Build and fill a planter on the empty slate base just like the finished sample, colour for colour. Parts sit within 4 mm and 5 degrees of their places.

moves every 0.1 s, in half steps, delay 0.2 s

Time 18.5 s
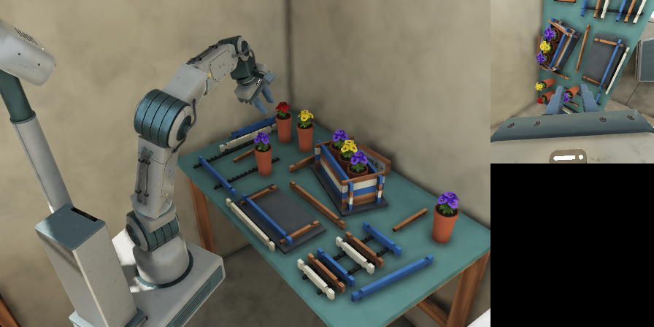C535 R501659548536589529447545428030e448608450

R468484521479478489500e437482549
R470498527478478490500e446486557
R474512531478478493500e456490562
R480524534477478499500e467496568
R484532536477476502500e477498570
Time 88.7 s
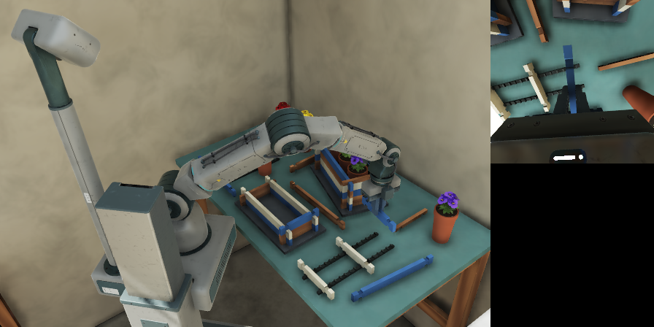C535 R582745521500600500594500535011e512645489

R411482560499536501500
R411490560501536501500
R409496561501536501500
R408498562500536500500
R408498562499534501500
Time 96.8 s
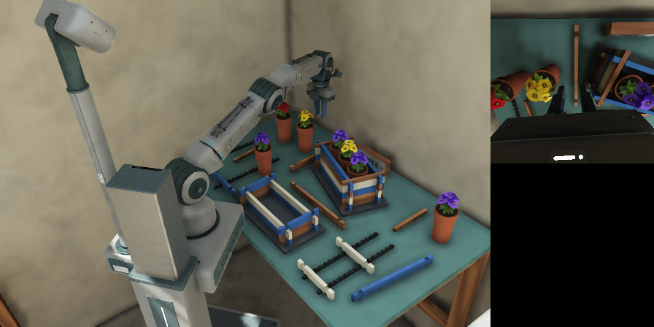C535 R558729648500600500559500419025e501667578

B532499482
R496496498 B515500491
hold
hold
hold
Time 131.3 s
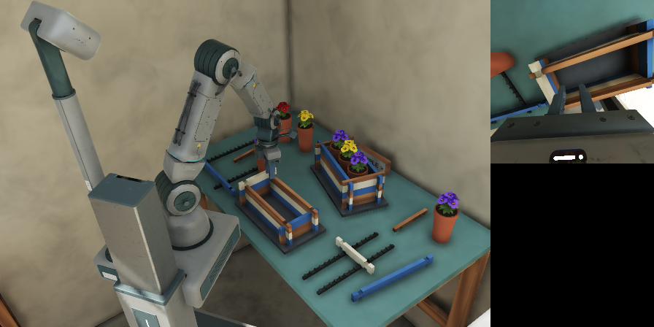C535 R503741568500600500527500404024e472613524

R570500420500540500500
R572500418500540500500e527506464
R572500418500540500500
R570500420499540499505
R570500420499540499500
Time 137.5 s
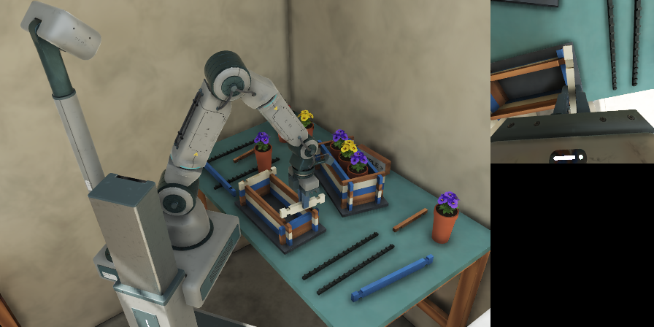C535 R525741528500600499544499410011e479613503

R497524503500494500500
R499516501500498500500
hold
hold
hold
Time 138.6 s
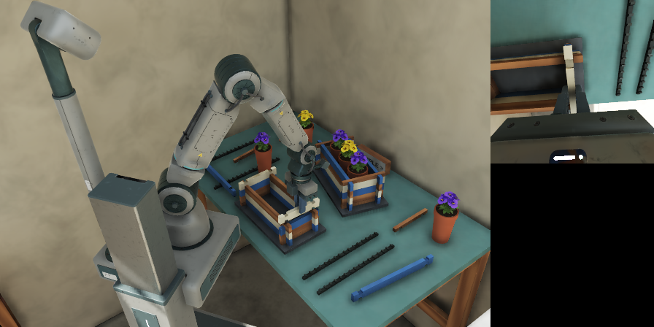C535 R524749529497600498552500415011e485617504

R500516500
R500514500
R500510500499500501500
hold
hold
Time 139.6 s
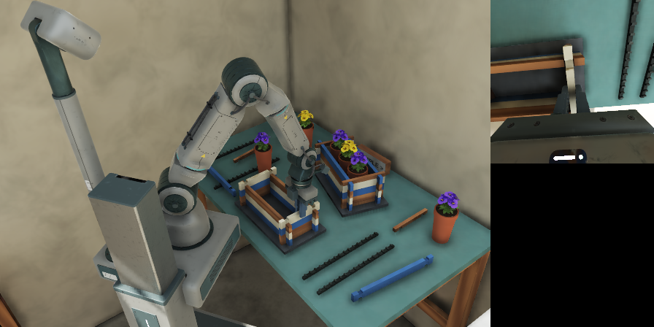C535 R524753529497600498552500415011e489619505

R500500500500500500513
hold
hold
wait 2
R499482499
R502464496
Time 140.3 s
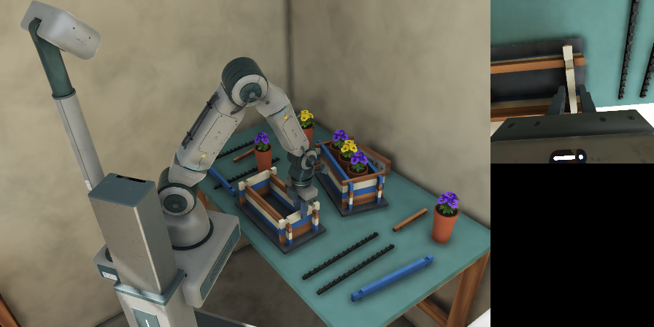C535 R524753529497600498552500415024e489619505

R514446482
R530442465500502500500
R548454443500504500500
R560474426500504500500
R567490420501504499500
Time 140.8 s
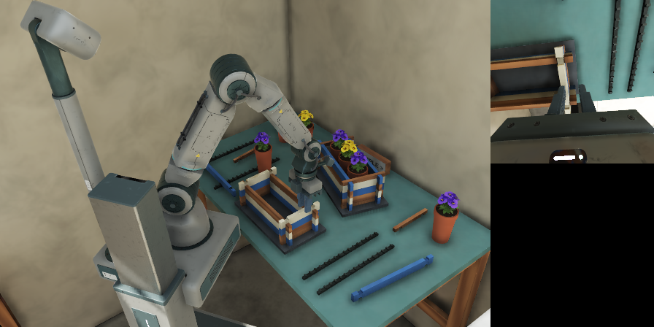C535 R528742524497600498552500414024e482614501

R570498417501504499500
R569500415
R568502417500504500504
R569502418500504497500e530528453
R569502418500504497500
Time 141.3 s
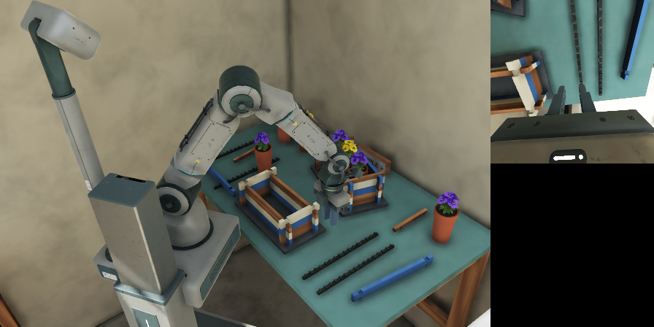C535 R547740500497600499548500413026e488619489

R568504417500504497500
R567510420
R566524421500504497500
R561538425
R547554441501504499503
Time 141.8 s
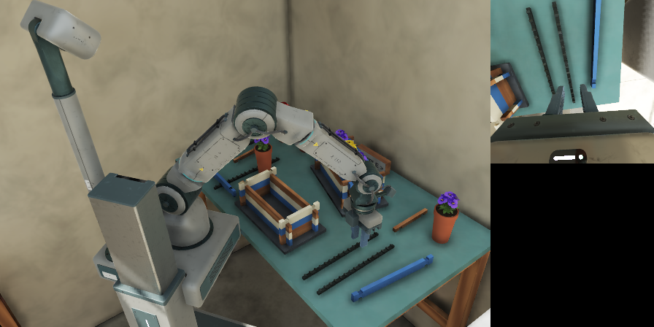C535 R565742479499600500546500411028e497629477

R530560462
R515554481499502499496
R507542493
R503524500
hold
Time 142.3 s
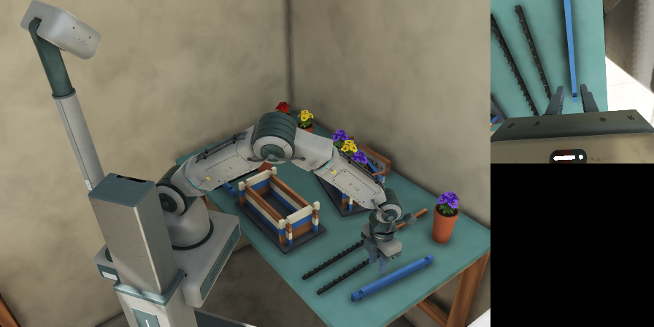C535 R573754470499600500544500410025e505640472

hold
hold
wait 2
R499526499500502500500
R500554497e519534488
R500570497
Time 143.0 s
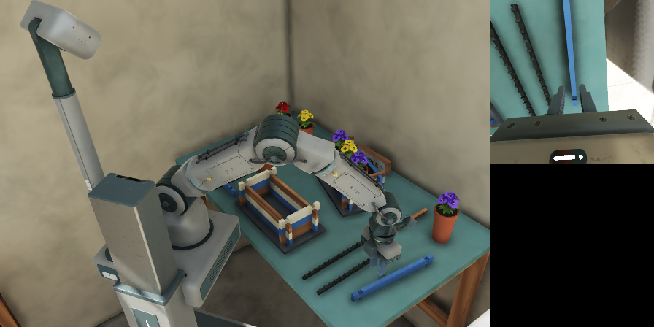C535 R573756470500600500544500410025e506641472

R500566497
R500552500
R500538500
R500524500
R499512501
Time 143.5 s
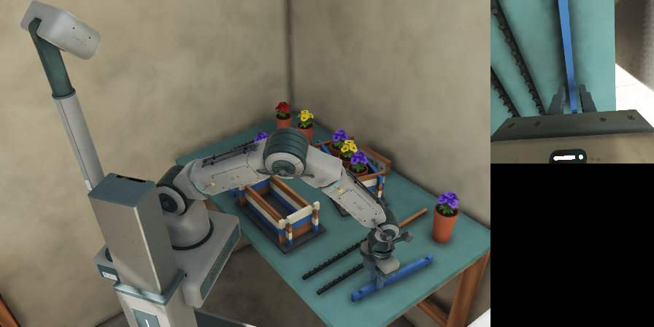C535 R573771469499600500543500410025e511651470

R499504501
R500502500
R500500500
R500500500500500500481
hold
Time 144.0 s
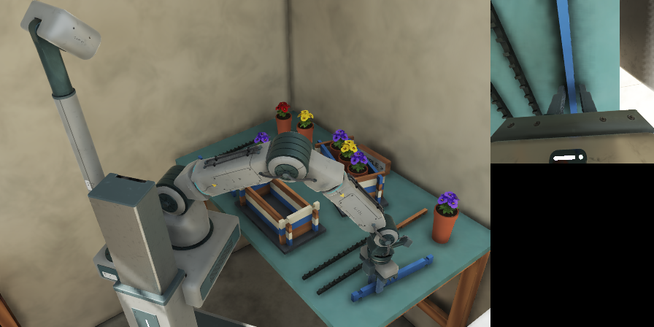C535 R573775469500600500543500410025e513653470

hold
hold
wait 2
R500478500500496500500
R499458501500490500500
R494438505501480499500
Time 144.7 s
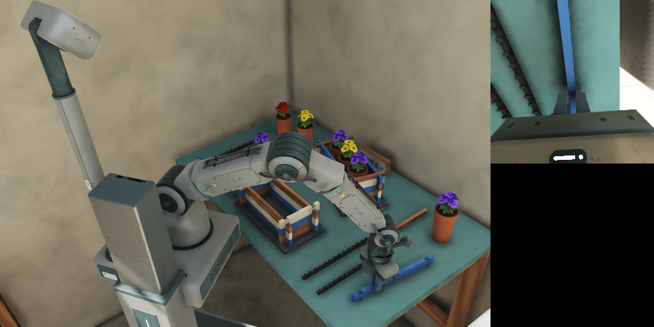C535 R573775469500600500543500410011e513653470

R490428509501470499500
R481420518500464500500
R472420528500462500500
R461426538500462500500
R453436543501462501500
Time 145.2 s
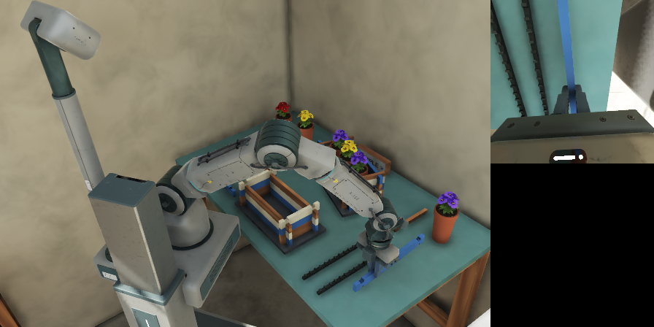C535 R571759471500600500560500420011e505642470

R445448550501462501500
R441456554500462500500
R439464558500462500500e454456515
R436470561501462501500e457462512
R435478559501462501500
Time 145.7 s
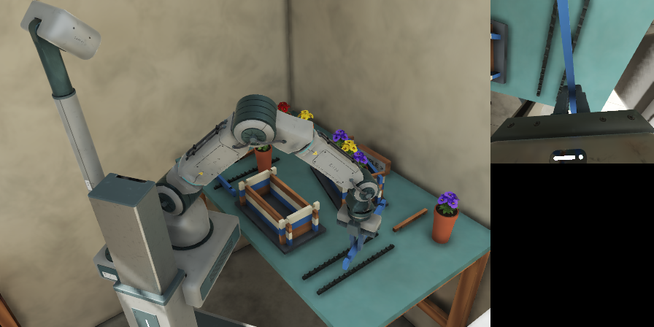C535 R558744483500600500584499446011e493627474

R432484562501462501500
R432488565500462500500
R433492563500462500500
R432494562501460501500
R432496562501460501500
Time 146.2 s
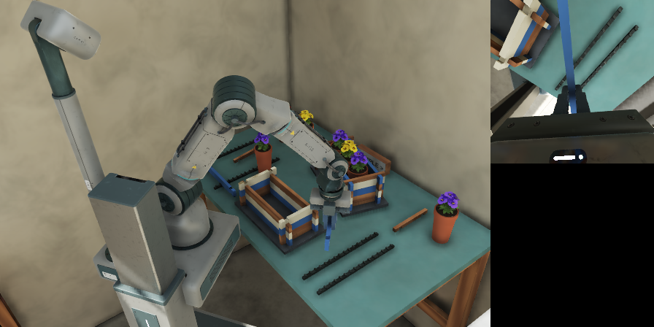C535 R539738500500600499598499481011e480616481

R432498562501462501500
R433500563500462500500
R433500563500462500500e478486520
R432500562501462501500
R434500561501462501500
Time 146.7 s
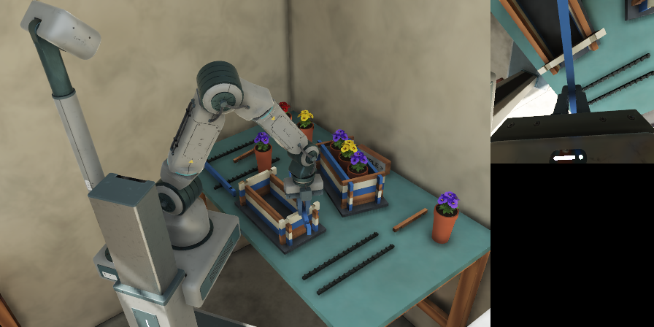C535 R523737515500600499599500514011e474611487

R435502559501462501500
R444512551501466501500
R457524539501472501500
R478530520501484501500
R493526507500494500500
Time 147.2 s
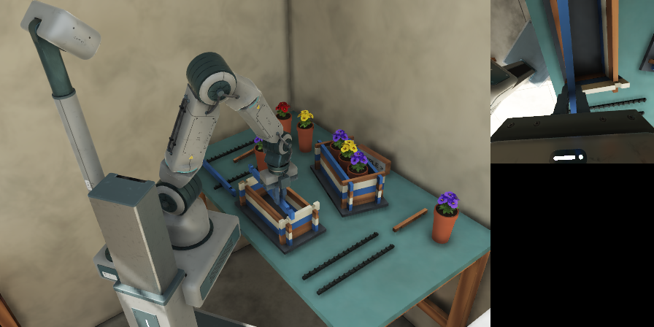C535 R506738531500600499589500546011e470609493

R499514501
R500504500
hold
hold
R503504500
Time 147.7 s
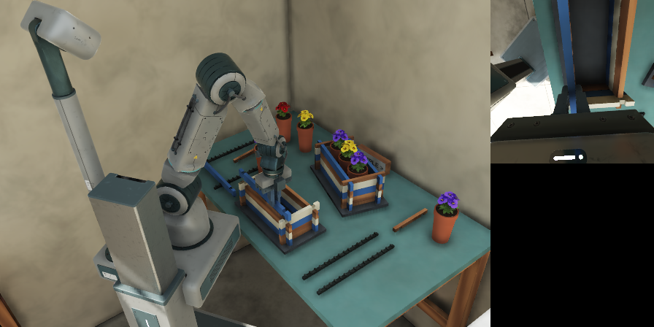C535 R503744533500600499585500553011e475611496

R506510500499498499500
R503514500
R500516500
R499516499
R500516500
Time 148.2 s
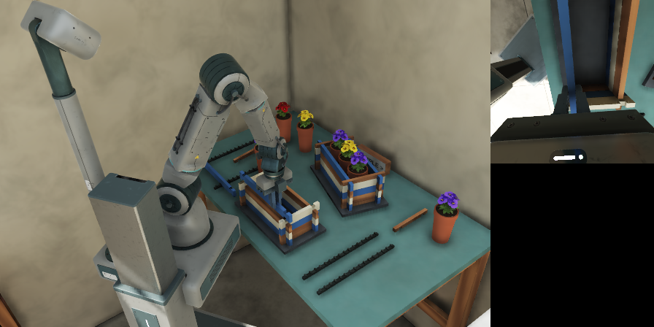C535 R504746533500600499585500553011e477612497

R500516500
R500516500
R500510500
hold
hold
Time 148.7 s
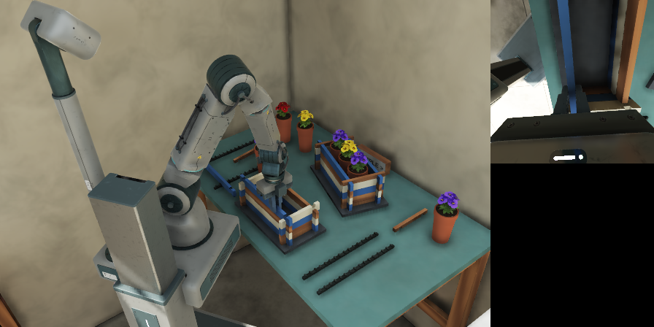C535 R504750533501600499585500553011e481614499

R500500500
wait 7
R500500500500500500515
R500500500500500500513
hold
hold
hold
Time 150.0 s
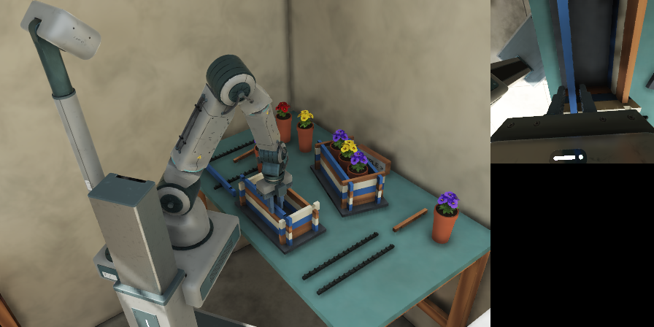C535 R504750533501600499585500553026e481614499

hold
R500480500
R497460503
R484444518
R469440537500498500500
R452454557
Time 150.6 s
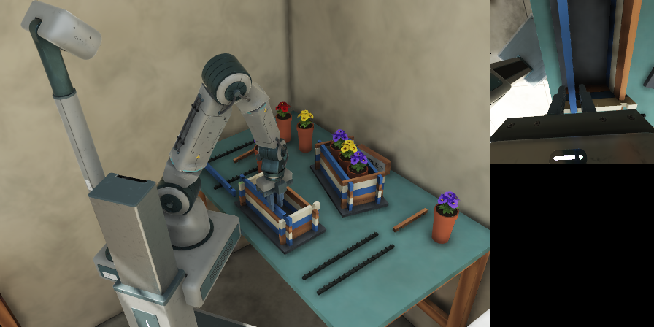C535 R504746533501600499585500553024e477612497

R437474571500496500500
R428490579
R426498579501498501500
R423500576501498501500
R422500574501496501500
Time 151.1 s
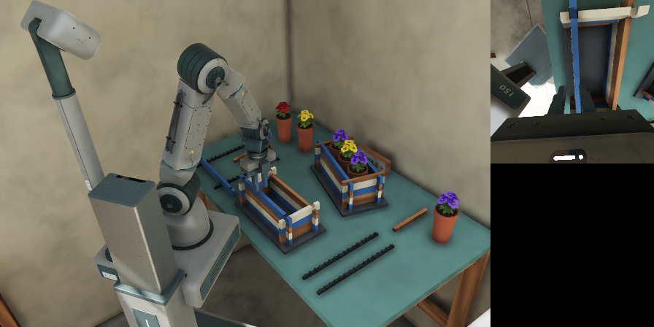C535 R490736548501600499583500555024e464606504

R419500574
R417502573501498501505e509510546
R416502568500498503500
R418502567500496503497
R416506566
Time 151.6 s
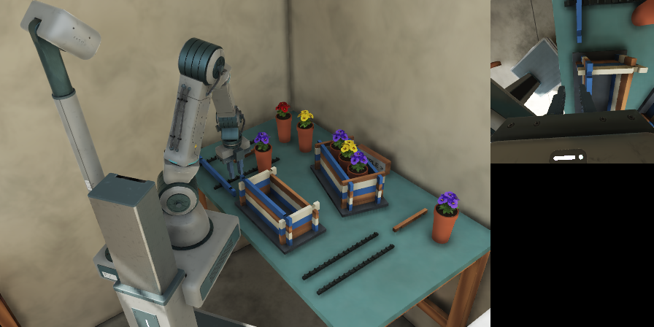C535 R469736568501600499582500557029e464607515

R412514564
R415528558500498500500
R423544552500496500500
R442558540
R461566525501498501500e501540578
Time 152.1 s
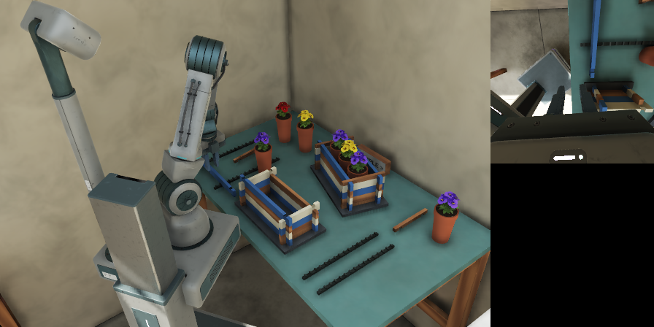C535 R446739585500600499581500559026e464612533

R481556512e502534558
R493542504e500522538
R497522500e496510520
Re497504506
hold
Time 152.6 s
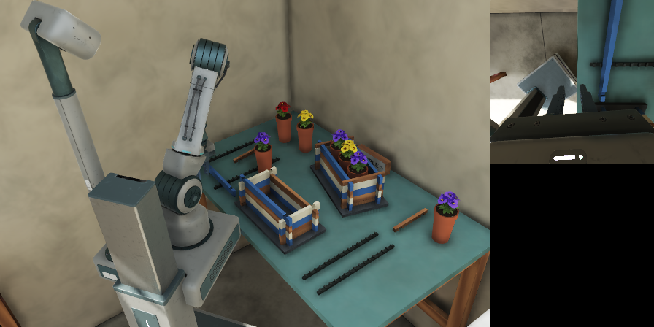C535 R437754591500600499580501560026e463621552

hold
B501500499
B510500490
B524499476
R504502504 B536499464
